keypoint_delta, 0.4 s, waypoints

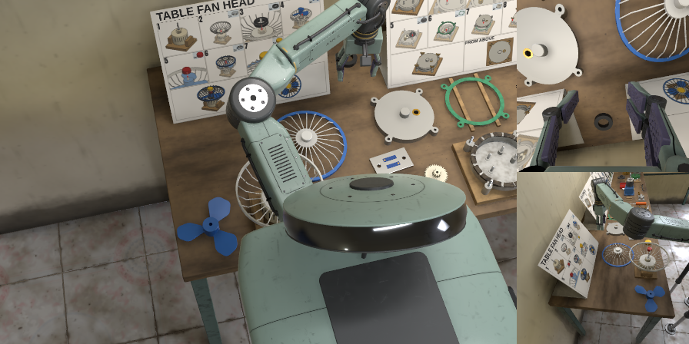R 222 1362 1033, 0 100 -1, -100 0 -1, 69. Base. Camera 1488, -1 88 48, 100 2 0

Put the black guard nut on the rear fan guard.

R499553620500501518503501486 B500500500
